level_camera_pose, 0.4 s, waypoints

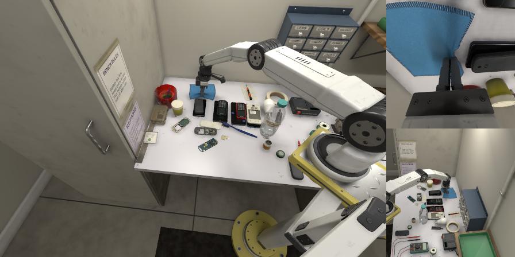R 49 648 753, -8 100 0, 3 0 -100, 2. Camera 679, 0 79 61, 100 0 0
R512662438492600500503500400002

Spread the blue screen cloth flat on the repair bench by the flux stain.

R511650429495600499497499400000
